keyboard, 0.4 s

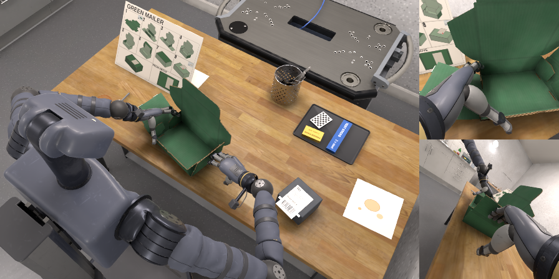R 35 1232 670, -35 86 37, -58 -51 64, 83, tips 15 -2 125, 21 95 126, 4 99 125, -13 98 121, -28 97 106. L -175 1259 877, 47 82 -34, -60 1 -80, 96, tips 29 32 112, 22 -130 108, 1 -131 109, -12 -130 105, -31 -125 83. Base. Camera 2063, 0 83 55, 100 0 0

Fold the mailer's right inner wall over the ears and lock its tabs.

R> a9 r3 w23 i11 j10 z3 thumb 0 -3 -1 index -1 2 0
